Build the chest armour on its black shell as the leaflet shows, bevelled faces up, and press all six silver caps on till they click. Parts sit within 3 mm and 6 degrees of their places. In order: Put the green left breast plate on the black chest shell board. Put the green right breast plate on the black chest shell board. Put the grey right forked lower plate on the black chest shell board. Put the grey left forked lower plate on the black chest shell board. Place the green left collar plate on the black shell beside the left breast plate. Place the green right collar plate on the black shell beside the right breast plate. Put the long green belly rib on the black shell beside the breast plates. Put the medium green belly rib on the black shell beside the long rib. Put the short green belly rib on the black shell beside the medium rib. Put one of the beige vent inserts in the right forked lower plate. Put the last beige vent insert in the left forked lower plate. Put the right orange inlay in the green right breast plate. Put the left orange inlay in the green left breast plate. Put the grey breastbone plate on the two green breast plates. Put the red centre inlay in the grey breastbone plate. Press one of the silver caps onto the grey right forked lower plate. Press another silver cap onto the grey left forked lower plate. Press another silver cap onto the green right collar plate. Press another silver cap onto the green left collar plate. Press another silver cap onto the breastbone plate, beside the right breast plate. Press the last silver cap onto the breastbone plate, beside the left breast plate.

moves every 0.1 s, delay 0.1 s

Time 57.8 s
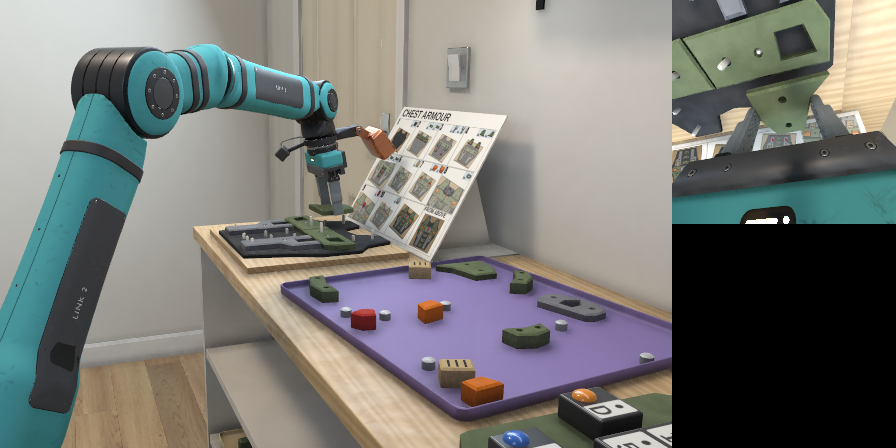C511 R497568624517598506465500594066

R501502498499501499500
R500503498
R499504499
R499504499
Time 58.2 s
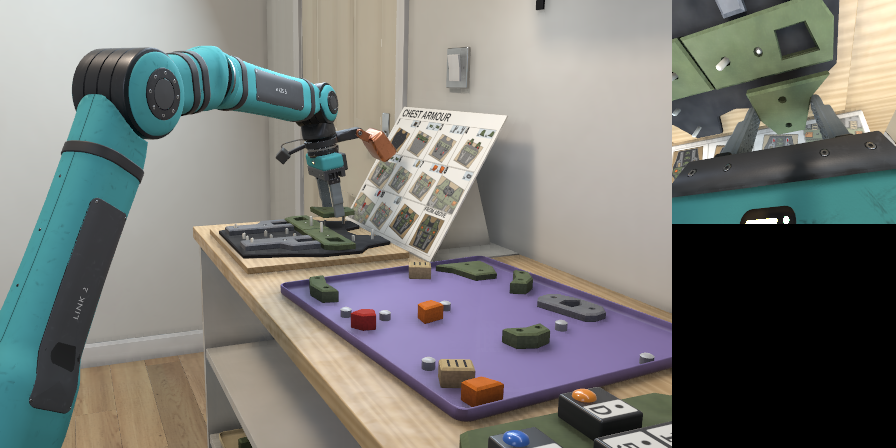C511 R498570623518598505466501594066

R500504499
R500504499
R499505499
R499504499
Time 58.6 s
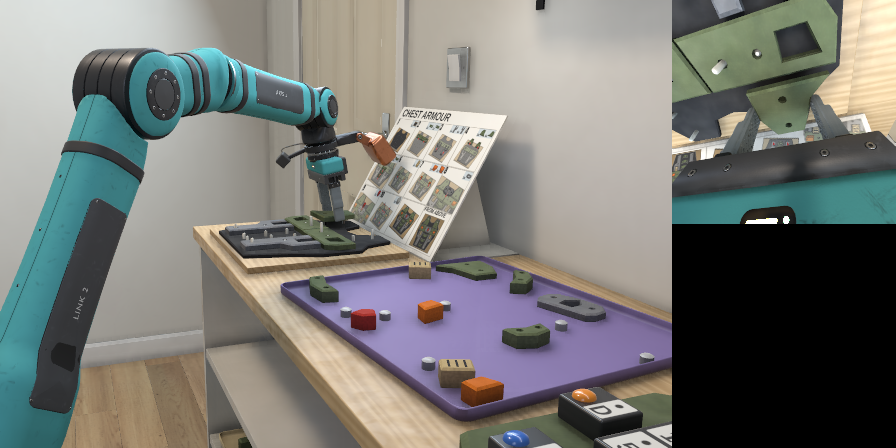C511 R498572623518598505466501594066

R499504499
R499504499
R499504499
R499504499
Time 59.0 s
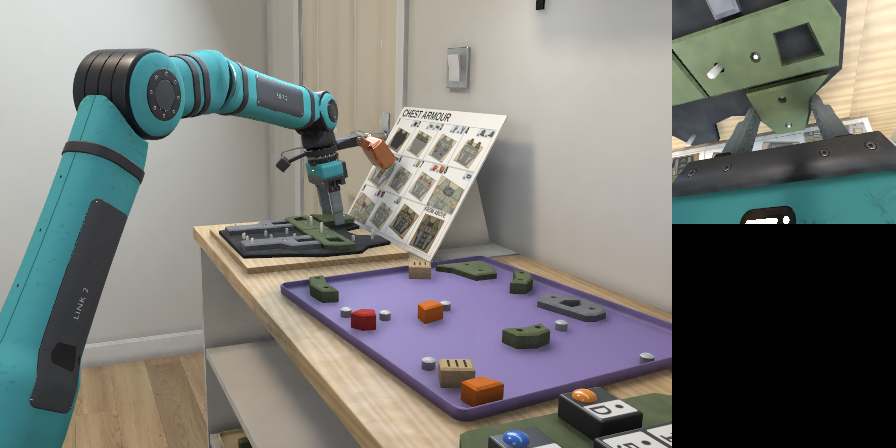C511 R498574623518598505466501594066

hold
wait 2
R500500499500500500514
R500500499500500500512
hold
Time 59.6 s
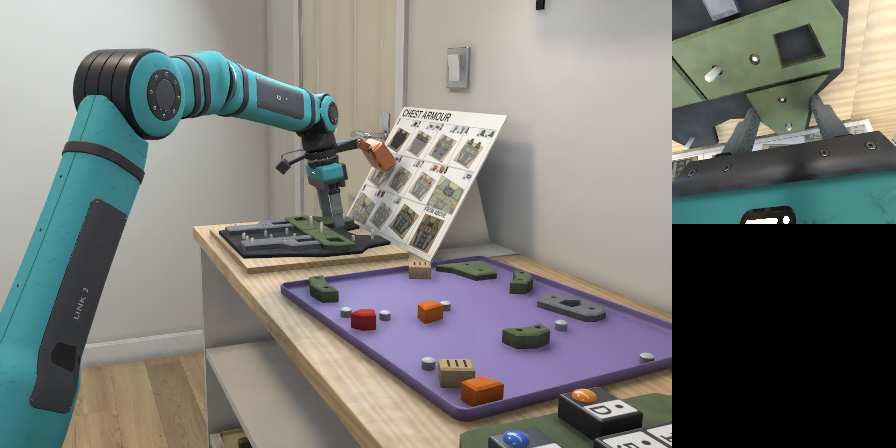C511 R498575623517598506466500594066

hold
hold
hold
R499495499
R499487499
